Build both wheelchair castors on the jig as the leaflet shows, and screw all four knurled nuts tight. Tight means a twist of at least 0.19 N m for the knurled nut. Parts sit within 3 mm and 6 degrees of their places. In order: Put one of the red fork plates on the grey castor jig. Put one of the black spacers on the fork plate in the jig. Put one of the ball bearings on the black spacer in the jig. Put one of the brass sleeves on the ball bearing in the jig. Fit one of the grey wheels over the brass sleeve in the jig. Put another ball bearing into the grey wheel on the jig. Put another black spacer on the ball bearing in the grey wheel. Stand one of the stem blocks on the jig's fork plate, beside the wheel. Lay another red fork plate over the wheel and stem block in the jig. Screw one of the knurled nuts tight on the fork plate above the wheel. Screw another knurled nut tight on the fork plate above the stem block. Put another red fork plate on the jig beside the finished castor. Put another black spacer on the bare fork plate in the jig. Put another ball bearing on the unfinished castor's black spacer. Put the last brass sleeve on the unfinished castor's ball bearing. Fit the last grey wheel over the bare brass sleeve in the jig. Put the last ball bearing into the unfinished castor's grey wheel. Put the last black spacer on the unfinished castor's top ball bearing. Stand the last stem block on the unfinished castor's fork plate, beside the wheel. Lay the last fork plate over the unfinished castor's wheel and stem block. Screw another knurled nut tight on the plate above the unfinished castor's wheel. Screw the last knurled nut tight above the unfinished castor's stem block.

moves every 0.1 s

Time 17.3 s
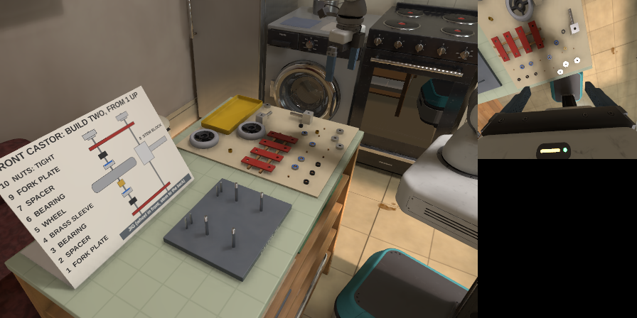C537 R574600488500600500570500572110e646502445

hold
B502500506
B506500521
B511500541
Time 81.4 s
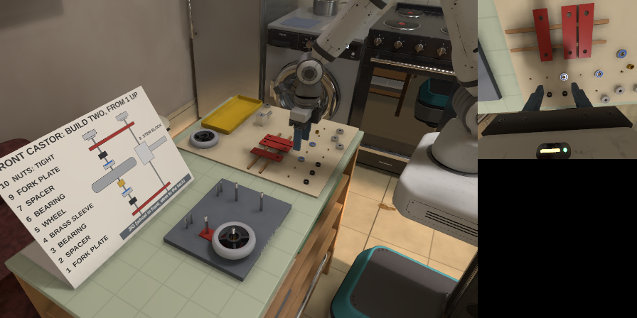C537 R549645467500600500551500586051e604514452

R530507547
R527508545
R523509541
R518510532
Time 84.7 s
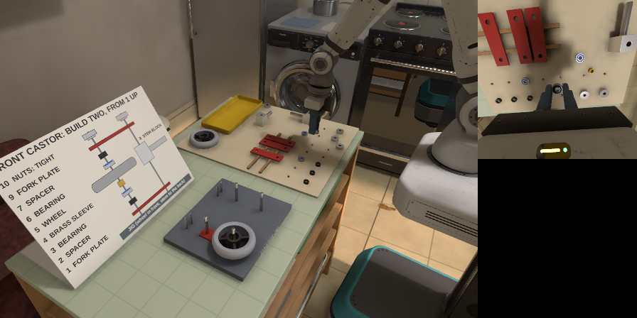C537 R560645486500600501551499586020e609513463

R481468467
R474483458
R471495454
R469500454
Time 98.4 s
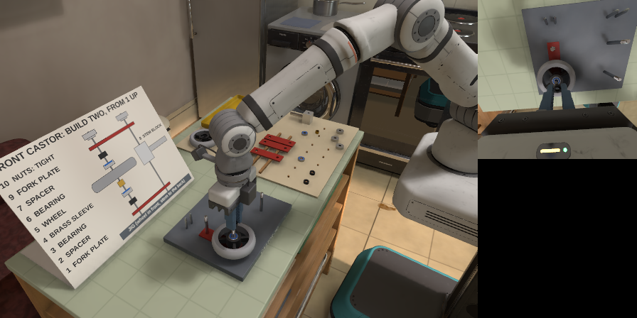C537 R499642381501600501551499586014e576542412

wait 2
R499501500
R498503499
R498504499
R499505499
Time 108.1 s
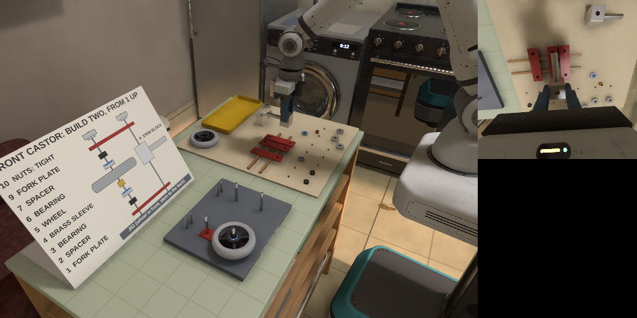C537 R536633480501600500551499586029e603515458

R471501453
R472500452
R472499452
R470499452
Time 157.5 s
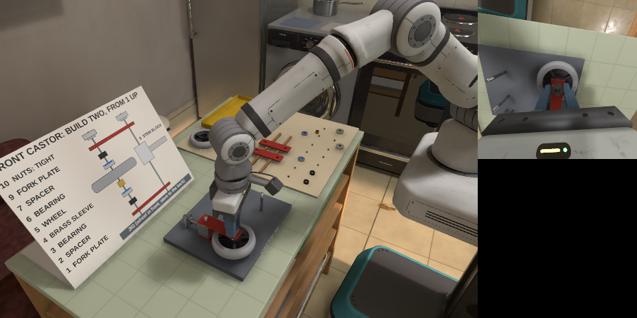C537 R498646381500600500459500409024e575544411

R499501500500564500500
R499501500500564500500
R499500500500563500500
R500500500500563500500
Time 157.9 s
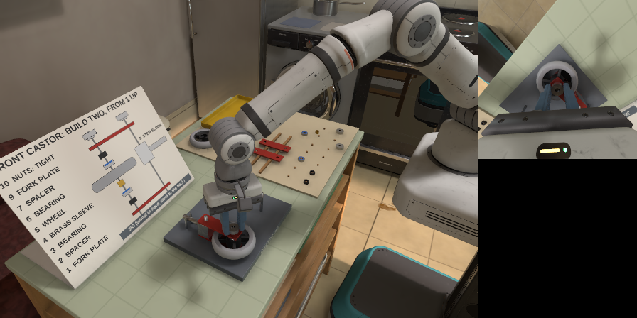C537 R498646381500600500403500474024e575544411

R500500500500563500500
R499500500500563500500
R500500500500563500500
R500500500500563500500
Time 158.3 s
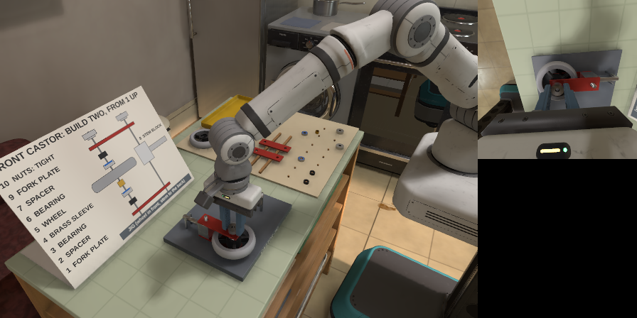C537 R498646381500600500419499559024e575545411

R500500500500563500500
R500500500500563500500
R500500500500563500500
R500500500499563500500
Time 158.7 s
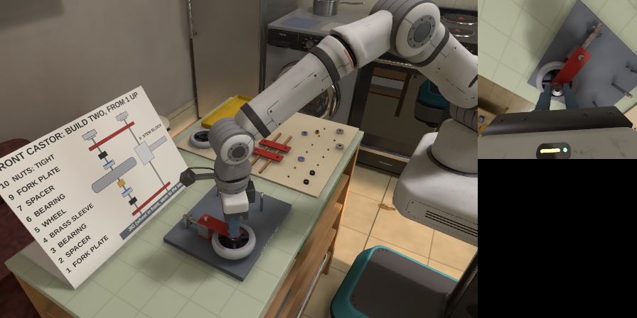C537 R498646381500600501494499600024e575545411

R500500500500563500500
R500500499500563500500
R500500499500563501500
R500501499500563500500
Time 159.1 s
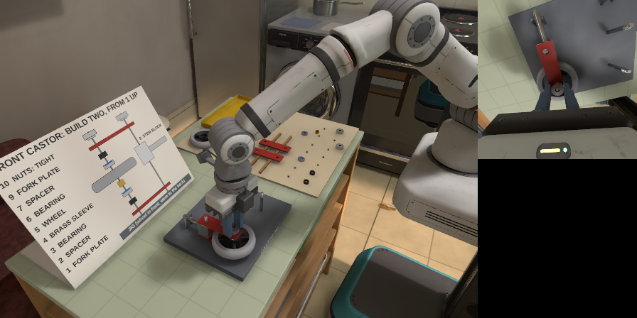C537 R498646381500600500574499568024e575545411

R500501499499563500500
R500501499499563500500
R500501498500563500500
R500501498500563500500
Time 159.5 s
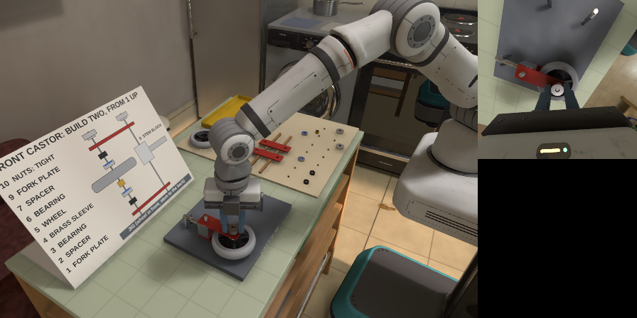C537 R498646381500600500599500485024e575545411

R500501499500563501500
R500501499499559501500
R500500499499538500500
R500500499500515500500
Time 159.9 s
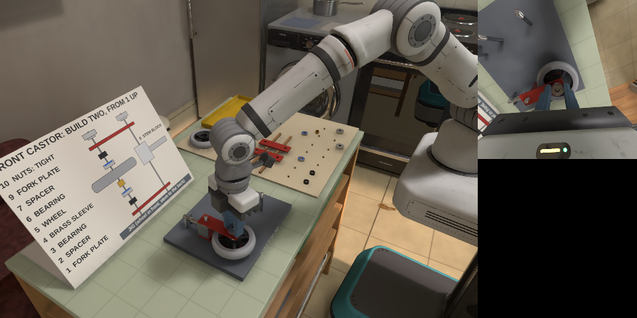C537 R498646381500600499562500421024e575544411

hold
hold
R499501499500498500515
R499501499500493500510
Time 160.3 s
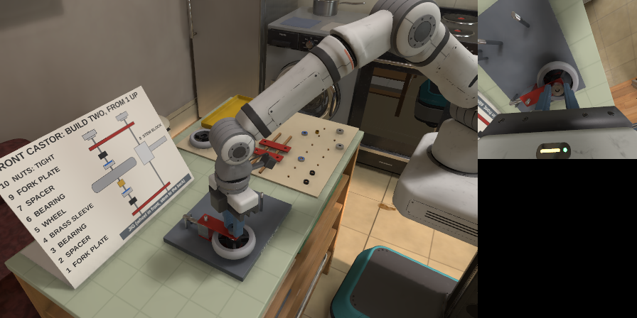C537 R498646381500600500561500421024e575544411

R499501499500473500500
R499501500500452500500
R501499501500440500500
R501499501500438500500
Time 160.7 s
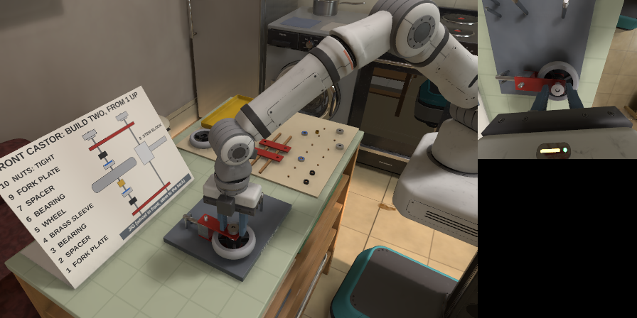C537 R498646381500600500597500475034e575545411

R500499500500438500500
R500500500500438500500
R500500500500438500500
R500500500500438500500
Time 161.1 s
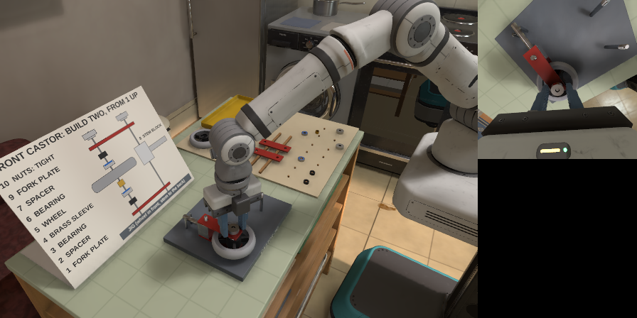C537 R498646381500600500581500558034e575544411

R500500500500437500500
R500500500500437500500
R500500500500438500500
R500499500500438500500
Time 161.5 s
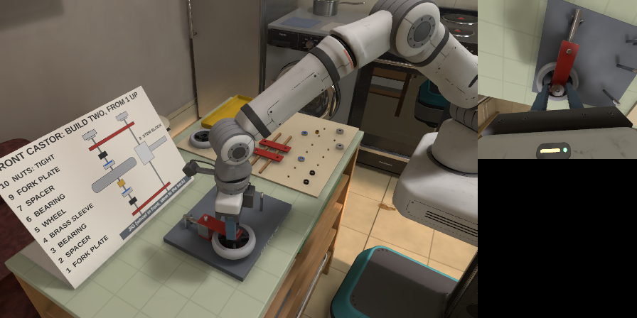C537 R498646381500600500507500600034e575545411

R501500500500438500500
R501500500500438500500
R501500500501438500500
R500499500501438501500
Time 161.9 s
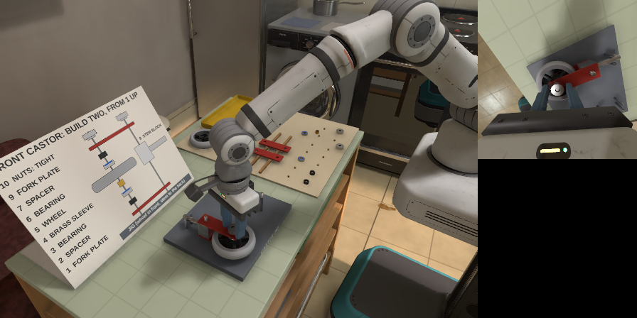C537 R498646381500600500428499569034e575545411

R500499499500438501500
R500500500500438500500
R500501500500438500500
R499500500500438500500
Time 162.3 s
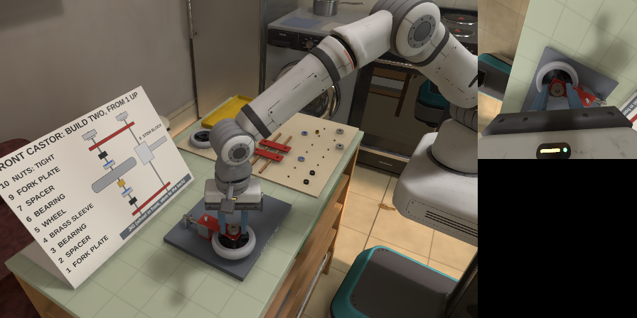C537 R498647381499600500401499489034e575544411

R499499500500438500500
R500500501501438500500
R500500500501438500500
R501500500500438500500
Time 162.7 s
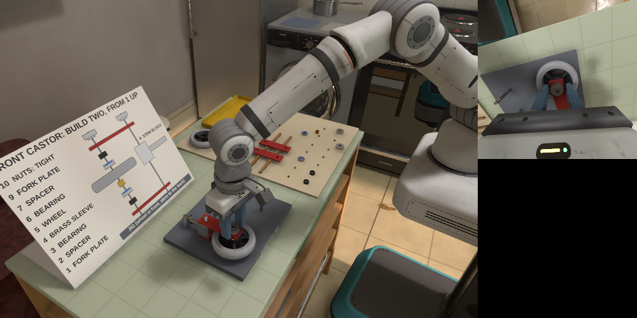C537 R498646381500600500445500417034e575545411

R500499500500438500500
R500499501500442500479
R500499500500460500500
R500500500499481500500
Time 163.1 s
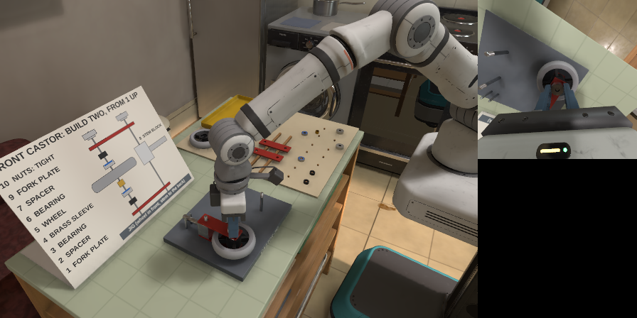C537 R498646381500600500509500400024e575545411

hold
R500500500500499500500
hold
hold
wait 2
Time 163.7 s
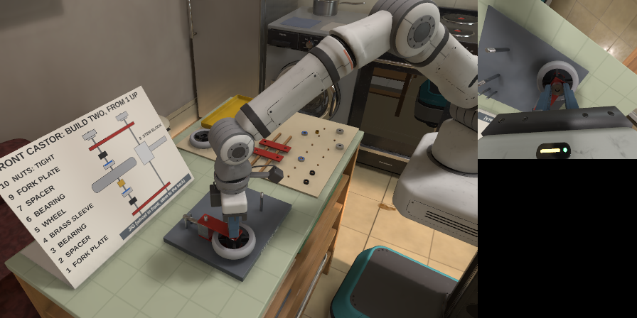C537 R498646381500600499512499401023e575545411

R500500500500524500500
R500500500500548500500
R500500499500561500500
R500500499500562500500
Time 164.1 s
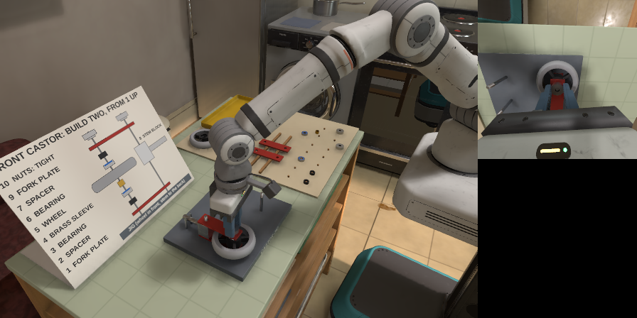C537 R498646381500600500450500414023e575545411

R500500499500562500500
R500500499500562500500
R500500499500562500500
R500499500500561500500
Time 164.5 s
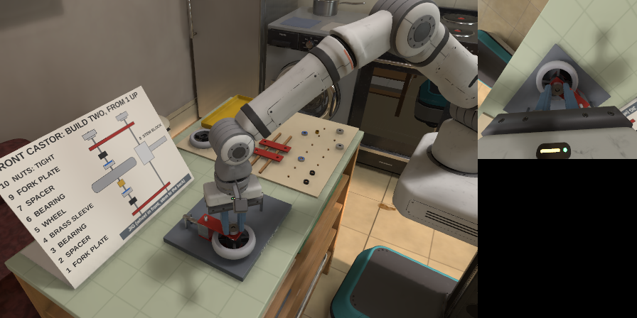C537 R498646381500600500401500483023e575545411

R500499500500561500500
R499499500500562500500
R499499500500562500500
R499499500500562500500
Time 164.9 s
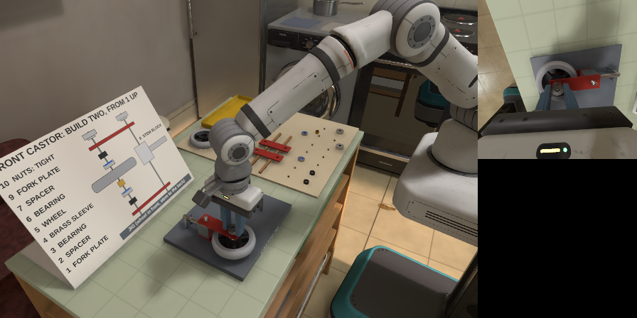C537 R498646381500600500423500564023e575545411

R499499500500562500500
R499499500500562500500
R499500500500562501500
R499500500500559501500
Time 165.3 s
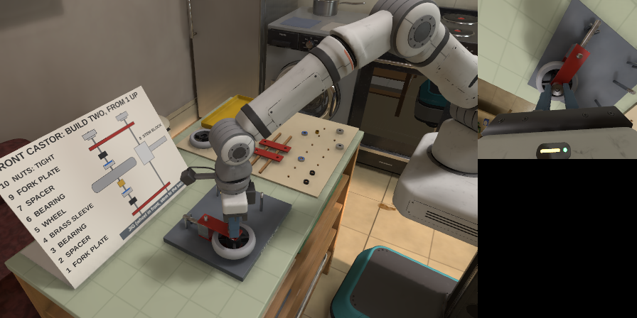C537 R498646381500600501499499600023e575545411

R499500500500545500500
R499500500500529500500
R499500500500521501500
R499500501500519500500
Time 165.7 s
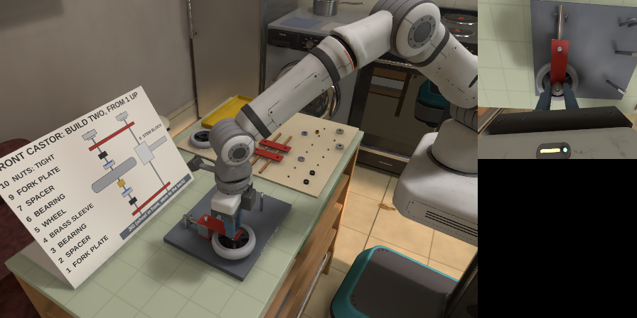C537 R498646381500600500541500591023e575545411

R499500501500519500500
R499500500500519501500
R499500500500519501500
R499500500500519500500
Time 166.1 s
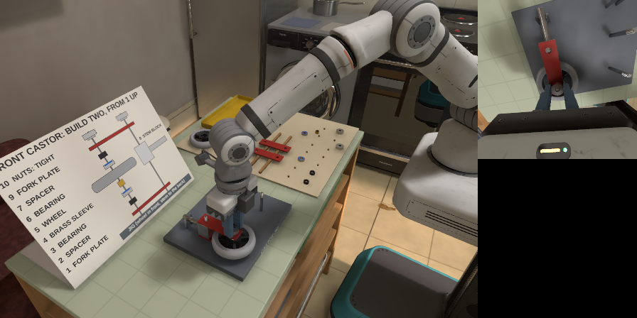C537 R498646381500600500563499577023e575545411

R499500500500519500500
R499500500500518501500
R499500500500515501500
R499500500500510500500
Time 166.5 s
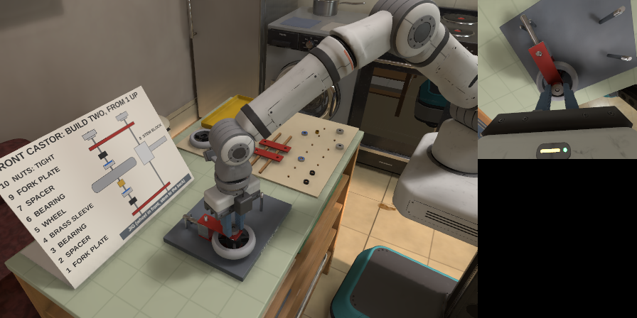C537 R498646381500600500579500561023e575545411

R499500500500508500500
R499500500500507501500
R500500500500499500500
hold
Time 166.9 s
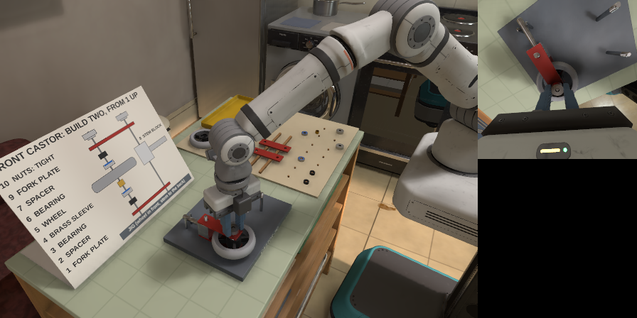C537 R498646381501600500581499559023e575545411

hold
hold
hold
R500500500500507500500
R500500500500515500500
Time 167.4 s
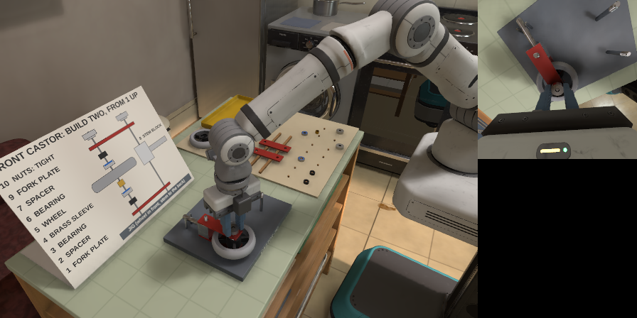C537 R498646381501600500583499555023e575545411

R500500500500520500500
R500500500500521500500
R500500500500514500500
hold
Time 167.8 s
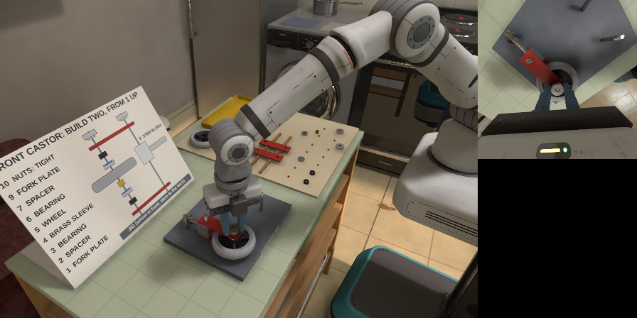C537 R498647381501600500593499537025e575545411

hold
R500500500500502500515
R500500500500502500513
hold
